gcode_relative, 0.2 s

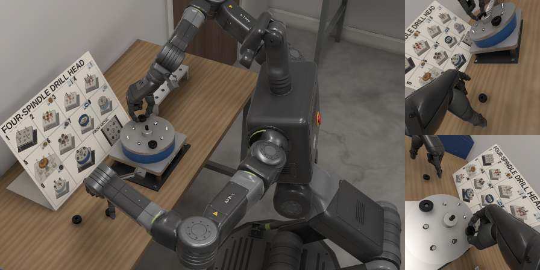R 473 15 131, 0 0 -100, 87 50 0, 9, tips 8 29 124, 21 63 125, 7 45 69, -10 42 62, -22 41 56. L 484 313 68, 0 0 -100, -53 85 0, 72, tips 15 12 123, 15 -106 124, 6 -44 74, -10 -40 66, -21 -39 60. Camera -45 1357 1391, 17 -71 -68, -97 -23 0

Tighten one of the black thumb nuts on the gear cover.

T1 G91 G1 X0.0 Y0.0 Z0.0 A0.0 B0.0 C0.0 S0.0
T1 M100 (thumb) 1.4 0.0 -0.5
T1 M100 (index) -1.3 0.2 -0.1
T2 G91 G1 X0.0 Y0.0 Z0.0 A0.0 B0.0 C0.0 S71.9
